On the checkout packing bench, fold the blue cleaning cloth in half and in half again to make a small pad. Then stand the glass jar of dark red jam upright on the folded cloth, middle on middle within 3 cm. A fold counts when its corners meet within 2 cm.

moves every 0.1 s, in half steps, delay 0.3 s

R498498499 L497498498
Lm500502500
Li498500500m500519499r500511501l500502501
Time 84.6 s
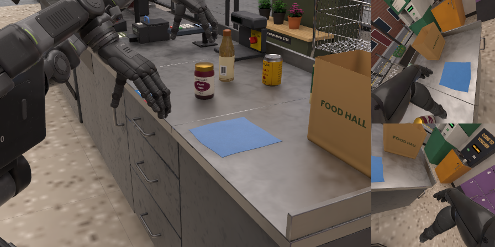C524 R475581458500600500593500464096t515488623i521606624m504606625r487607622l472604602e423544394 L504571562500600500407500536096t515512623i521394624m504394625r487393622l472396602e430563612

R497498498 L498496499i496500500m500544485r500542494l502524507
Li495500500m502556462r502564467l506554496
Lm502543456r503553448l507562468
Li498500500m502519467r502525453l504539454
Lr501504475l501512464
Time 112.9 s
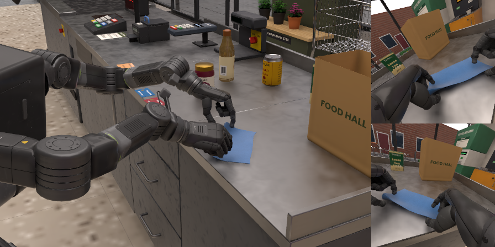C524 R519632505532583545595473483018t515524625i515571625m506542573r490540565l479539559e443591417 L525632542522593471405527516019t515477624i515430625m507456571r490460565l478460557e433615608

R501434498504500518500 L501434498504500518500m500500502
R499444497503498515500 L500444500503500515500l501501501e530434501
R498464499501498510500 L498462499501500510500
hold
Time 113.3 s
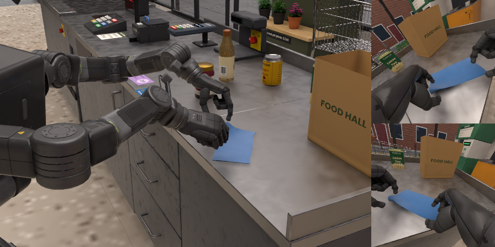C524 R516623506521586547597486482026t515519625i515575625m506544574r490540566l479539559e444583417 L523623542509596472402514517026t515482624i515424625m507456573r490460566l478460559e439601610

R498496499 L498496499
hold
R497496498
L502502501501502498500
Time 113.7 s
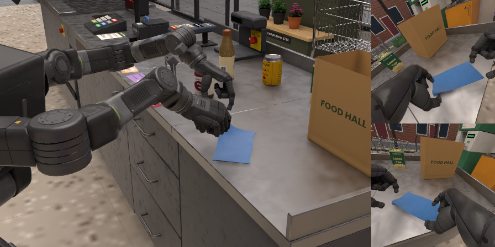C524 R516618506515586548598492483027t515518625i515576625m506544574r490540566l479539559e444580418 L522617542503596473402508517028t515483624i515423625m507456574r490460566l479461560e441597610

L508512507501504498500
L515526513501508498500
L521536519499512497500
L520540518499512497500
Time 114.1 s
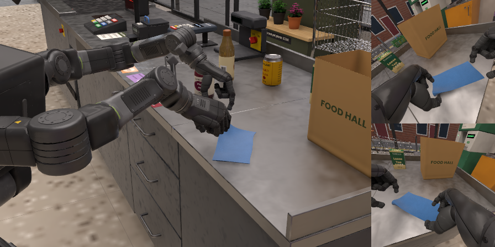C524 R516617506515586548598492483027t515518625i515576625m506544574r490540566l479539559e444580418 L523618543503596474402508518028t515483624i515423625m507456574r490460566l479461560e441598610

L514538512499508497500
L506534506
L501530503
L499524502
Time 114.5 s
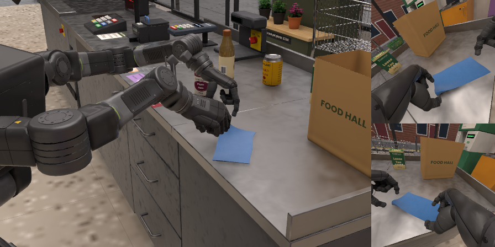C524 R516617506515586548598492483027t515518625i515576625m506544574r490540566l479539559e444580418 L527626546503596473404510525028t515483624i515423625m507456574r490460566l479461560e440602609

L498520499
L498512499
hold
hold
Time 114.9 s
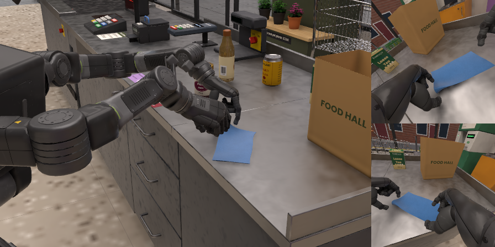C524 R516617506515586548598492483027t515518625i515576625m506544574r490540566l479539559e444580418 L528632547503596473404510526028t515483624i515423625m507456574r490460566l479461560e439605609

hold
hold
L497496496500502500500t500497500i500503500
L496498495t500495500i500505500
Li500505500
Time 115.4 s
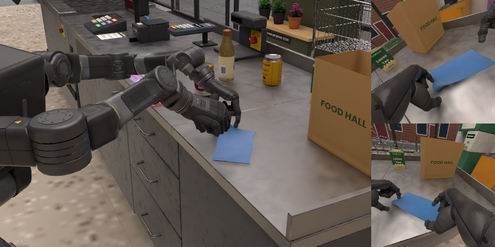C524 R516617506515586548598492483027t515518625i515576625m506544574r490540566l479539559e444580418 L528633547503596473404510526028t515483624i515423625m507456574r490460566l479461560e439605609

L496498495t500496500i500505500
Lt500497500i500505500
Lt500497500i500505500
L498498499t500497500i500505500
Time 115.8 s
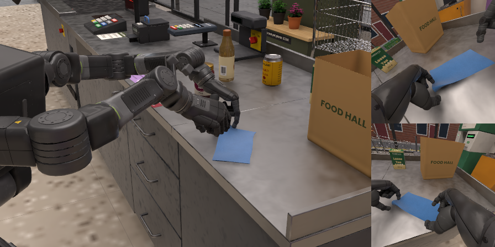C524 R516617506515586548598492483027t515518625i515576625m506544574r490540566l479539559e444580418 L528634546503596473404510526020t515478624i515429625m507456574r490460566l479461560e439605609

Lt500497500i500505500
Lt500496500i500505500
L498496499t500496500i501505500
Lt500496500i501506500
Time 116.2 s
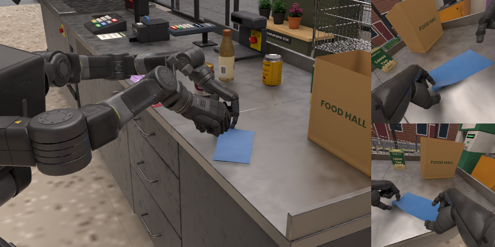C524 R516617506515586548598492483027t515518625i515576625m506544574r490540566l479539559e444580418 L528634546503596473404510526014t515474624i515434626m507456574r490460566l479461560e439605609

L501496498t500496500i501506500
Lt500496500i500505500
Lt500496500i500506500
Lt500496500i501506500
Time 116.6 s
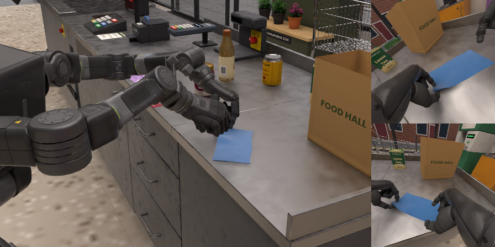C524 R516617506515586548598492483027t515518625i515576625m506544574r490540566l479539559e444580418 L528634546503596473404510526006t515470624i516441626m507456574r490460566l479461560e439606609

L497498498499500497500t500496500i501506499
L498496499496500486500t500496500i501507498
L499496497493500475500t500495500
L499496497491500467500t500495500
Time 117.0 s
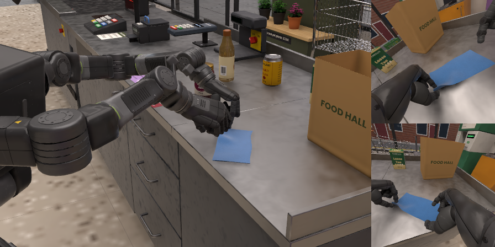C524 R516617506515586548598492483027t515518625i515576625m506544574r490540566l479539559e444580418 L528634546503596472404511526000t515466624i517447626m507456574r490460566l479461560e439606609

L498496499490500465500t500494500
L498498499491500467500t500493499
L499498497492500470500t500495499i500502500
L501498498496500479500t500491497i501508498m500500499r500500499l500500499
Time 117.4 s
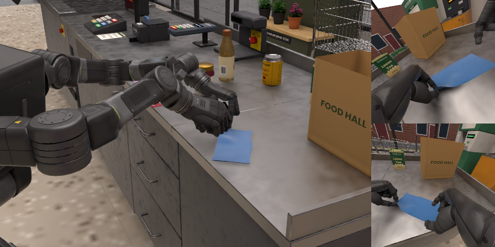C524 R516617506515586548598492483027t515518625i515576625m506544574r490540566l479539559e444580418 L529633546522592467408531525000t515464625i517448626m507456574r490460566l479461560e432614609

Lt501487496i502512496m500500497r500500497l500500497
Lt501485495i502514495l501500497
L497498498m500500497r500500497
Lm500500497r500500497l501499498
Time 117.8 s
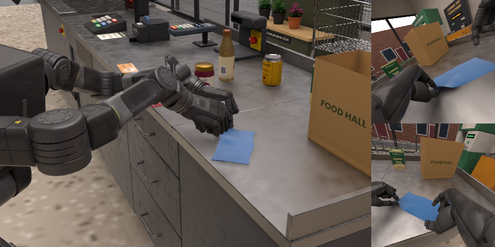C524 R516617506515586548598492483027t515518625i515576625m506544574r490540566l479539559e444580418 L530633546536586464414545524000t515463625i516448626m507456573r490460565l479461559e427622607

L493498501m500500497l500500498
L486498504497500501500m500500497r500500497l500500498
L485496503498500503500t501487495i502511496r500500499
L491494500501500507500t500498498i500499499m500500502r500500502l500500502
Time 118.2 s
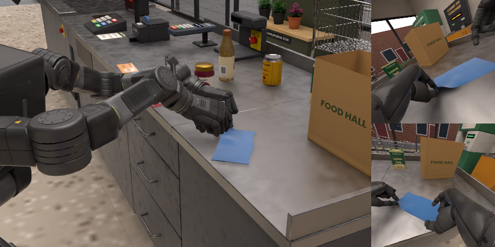C524 R516617506515586548598492483027t515518625i515576625m506544574r490540566l479539559e444580418 L530633546535586464414545524000t515463625i516448626m507456569r490460561l479460555e426622607

L497494498504500514500t500509499i498485501m500500505r500500502l500501503
L497494498505500516500t500513500i499482500m500500506r500499504l500500505
L493494501505500519500t500514500i499483500r500499504
L486494504506500522500t500508500i500492499l500500502
